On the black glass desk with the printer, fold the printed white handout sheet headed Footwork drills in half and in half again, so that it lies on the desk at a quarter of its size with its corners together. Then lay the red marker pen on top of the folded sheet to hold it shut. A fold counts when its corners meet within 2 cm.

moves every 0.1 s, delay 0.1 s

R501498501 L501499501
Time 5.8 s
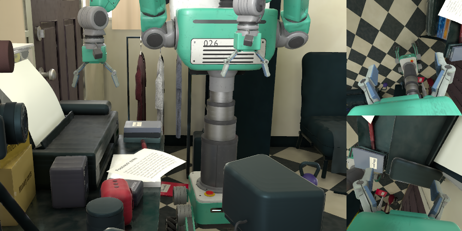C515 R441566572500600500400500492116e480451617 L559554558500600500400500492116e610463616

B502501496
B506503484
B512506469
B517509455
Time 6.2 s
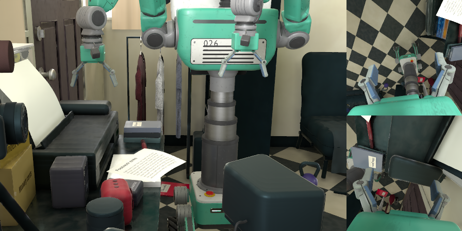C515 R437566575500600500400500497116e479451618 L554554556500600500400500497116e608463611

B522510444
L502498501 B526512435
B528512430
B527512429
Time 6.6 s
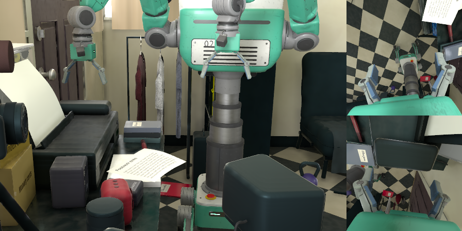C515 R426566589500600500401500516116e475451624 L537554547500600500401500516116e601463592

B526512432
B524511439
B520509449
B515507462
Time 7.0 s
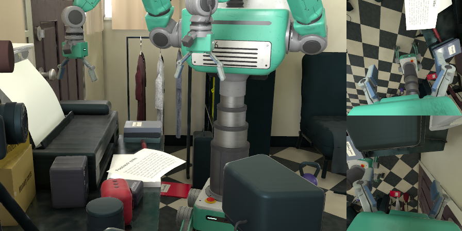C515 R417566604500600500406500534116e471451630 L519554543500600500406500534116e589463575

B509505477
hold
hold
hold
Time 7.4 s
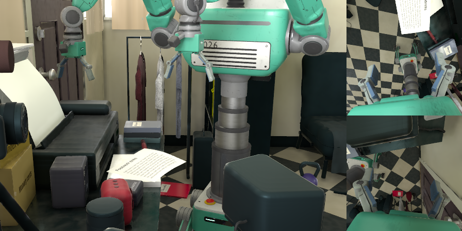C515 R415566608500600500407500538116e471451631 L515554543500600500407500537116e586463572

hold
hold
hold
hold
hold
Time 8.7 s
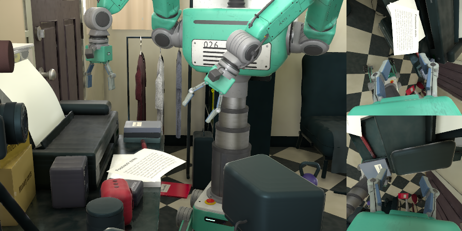C515 R447567575500600501408499540076e495455617 L521577523436577501425437518050e620482540

R537501460499501500500e496505494 L509528476502493525500
R531502464e496508490 L508525478502493523500
R526503468499501499500e495510487 L506522481502494521500
R521505472e492512487 L504520484502495518500
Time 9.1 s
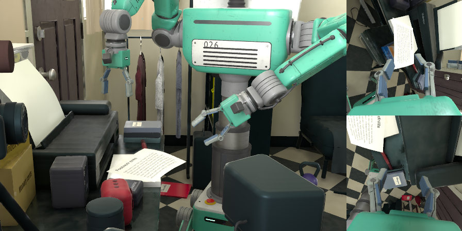C515 R462569558499600501409499541076e495458613 L524588513414551496449415509050e643518528

R517506474e491513487 L502518487501495516500
R515506475e494514485 L500517489501495515500
R515508473e493516483 L498517491501496515500
R515511470e495522479 L496519492501496516500
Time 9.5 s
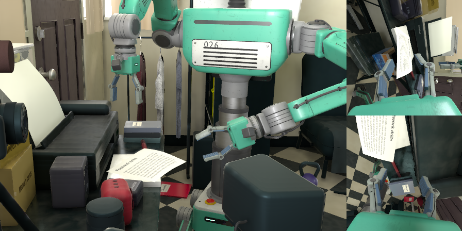C515 R469572546500600500409500541076e492463608 L524596508405531492468405505050e653552533

R515514467e494526477 L494521493501495516500e498586536
R515516462e494532474 L490525495502495517500e485582543
R515520457e491539471 L484528497502495519500e469582553
R515525456e493546469 L486528499502495516500
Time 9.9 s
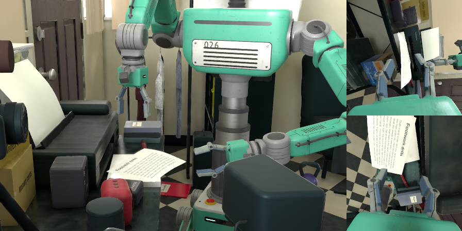C515 R476580529500600501409500541076e490476597 L519607505401507486492400501050e647587550

R512529460e495550471 L493515500501496509500
R510533470e493549476 L498502501
R506539484e494542482
R501534495e496531488
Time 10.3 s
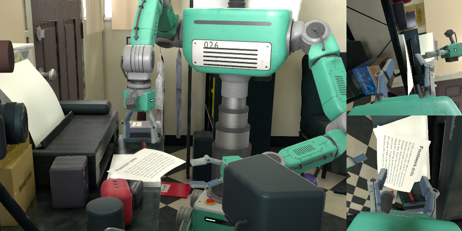C515 R481595515500600501409500541076e488495587 L518612504402500483500400500050e642596558

R500517501 L499498502
hold
hold
hold
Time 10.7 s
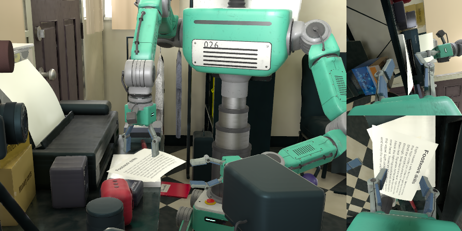C515 R481600515500600500409500541076e488498586 L518612504402500483500400500050e642596558

hold
hold
R499497503 L499497502
hold
R499498502 L499497502
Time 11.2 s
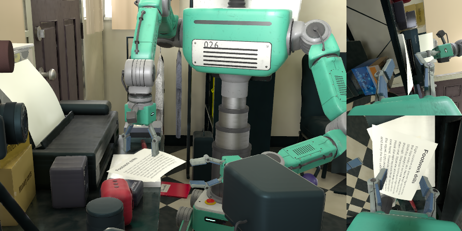C515 R481599515500600500409500541076e488497586 L518612504402500483500400500050e642596558

hold
hold
R500510504500501500500
R501521506
R501521505
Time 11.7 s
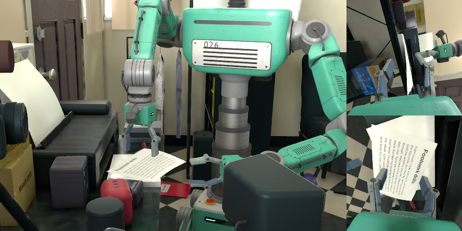C515 R481603516500600500409500542076e488500585 L518611505402500483500400500050e642596558

R500513502
R500509502
R500508502
R500506502
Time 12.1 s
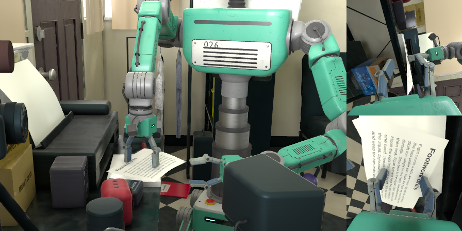C515 R481608516500600500409500542076e488503585 L518611505402500483500400500050e642596558

hold
hold
hold
R500504502500500500503
R500501502500499500500
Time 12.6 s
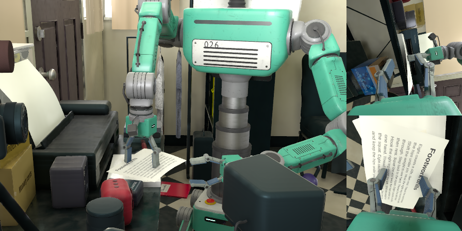C515 R481608516499600500409500542076e488503585 L518611505402500483500400500050e642596558

R500501502501494499500
R500501502501488500500
R500501503500484500500
R501501503500484500500
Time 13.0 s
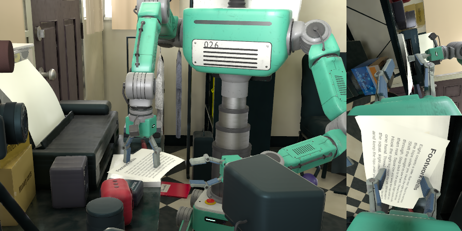C515 R481608516500600500405500531079e486503585 L518611505402500483500400500050e642596558

R501501502500484500500
R500501502500484500500
R500501502501484500500
R501501502501483500500
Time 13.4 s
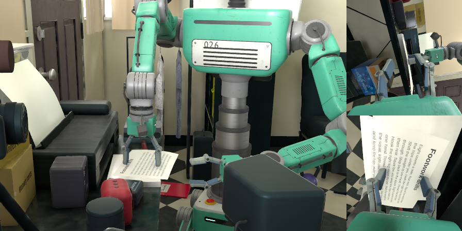C515 R481608516500600500400500507079e485503585 L518611505402500483500400500050e642596558

R501501503500483500500
R500499503500485500500
R500489502500491500500
R500480501499496500496
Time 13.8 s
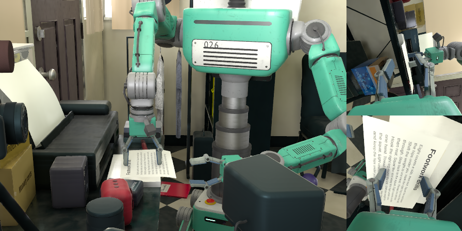C515 R482608517500600500401500485080e483502585 L518611505402500483500400500050e642596558

R499478501493498499500
R499484500486498497500
R498488499481498496500
R497490498478498495500
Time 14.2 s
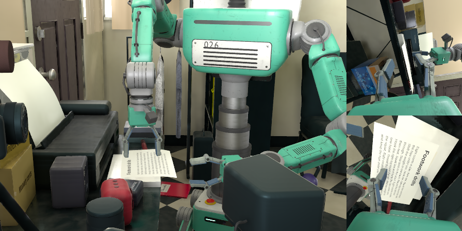C515 R482601516503599486402500482076e479491590 L518611505402500483500400500050e642596558

R497492498476498495500
R497494498476498495500
R498494498476497495500
R498494498477497495500
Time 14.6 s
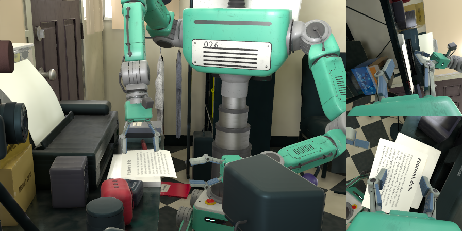C515 R481598515510588453402500478076e468486596 L518611505402500483500400500050e642596558

R498496499486499497500
R499498500495500499500
hold
hold
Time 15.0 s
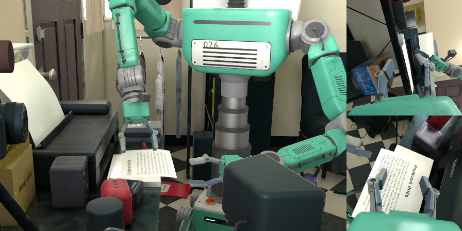C515 R480597514514578439403500477076e462487598 L517611505402500483500400500050e642596558

hold
hold
L486496497500503500500
L472494494500506500500
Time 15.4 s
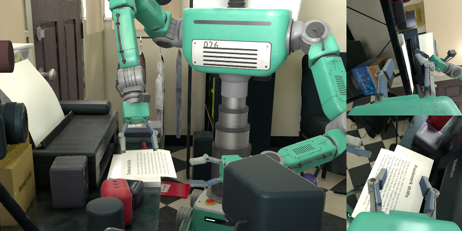C515 R480597514514578439403500477076e462487598 L515611504401500484500400500050e640595557

L469494494500506500500
L476497497
L480498499
L482498500
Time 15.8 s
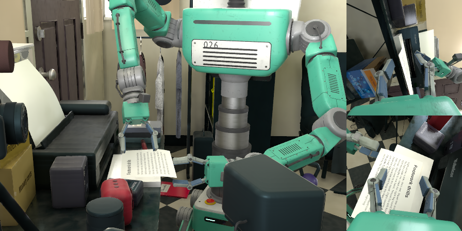C515 R480597514514578439403500477076e462487598 L504610502401499490501400500050e627592553

L489498500
hold
hold
L501498501500500499460
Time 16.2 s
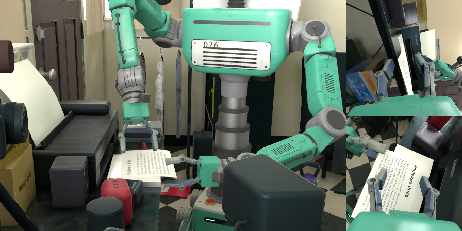C515 R480597514514578439403500477076e462487598 L501610502401500490500400500050e624592553

L500498501500500500460
L500498500499500500460
hold
L501498501500500500500
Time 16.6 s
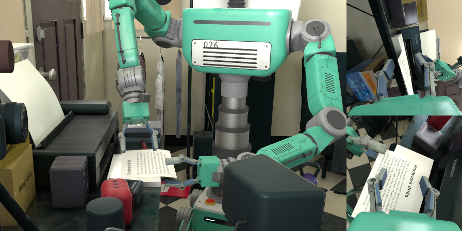C515 R480597514514578439403500477076e462487598 L501610501401500490500400500041e624591553

L501498501500500500460
hold
hold
L500498500
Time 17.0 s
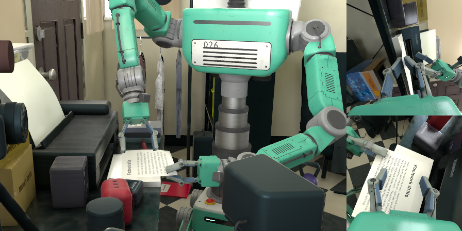C515 R480597514514578439403500477076e462487598 L501610501401500490500400500003e624591553

L500498492500496500500
L499497484500493500500
L499498481500491500500
L499498482500491500500
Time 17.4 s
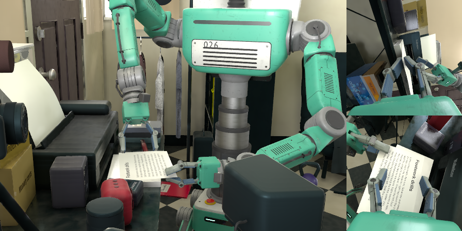C515 R480597514514578439403500477076e462487598 L501610496402500481500400500003e622592553

L500498489500494500500
hold
hold
hold
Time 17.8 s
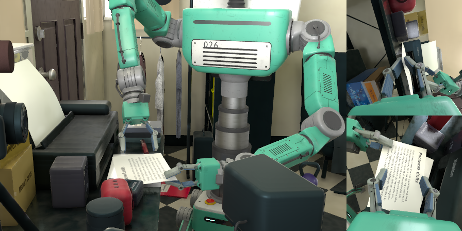C515 R480597514514578439403500477076e462487598 L500610493403500476500400500003e621592554

hold
hold
hold
L501498501
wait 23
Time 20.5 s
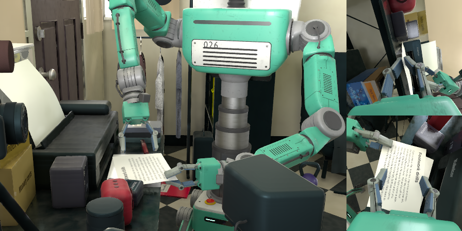C515 R480597514514578439403500477076e462487598 L501610493403500476500400500003e621592554

hold
hold
hold
hold
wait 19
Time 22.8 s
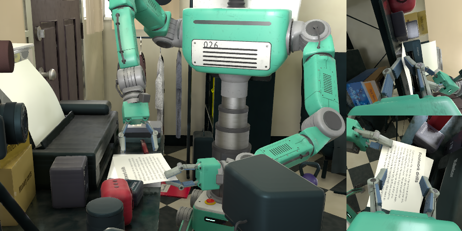C515 R480597514514578439403500477076e462487598 L501610493403500476500400500003e621592554

hold
hold
hold
hold
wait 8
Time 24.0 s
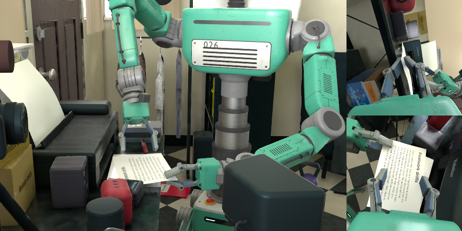C515 R480597514514578439403500477076e462487598 L501610493403500476500400500003e621592554

hold
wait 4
R501510500
R502521499
R501522499
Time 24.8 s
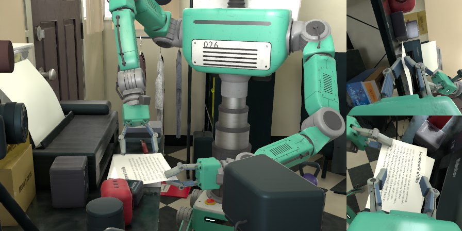C515 R480602514514578439403500477076e462491596 L501610493403500476500400500003e621592554

R500514500
R501510501
R501509501
R501505501500499500500
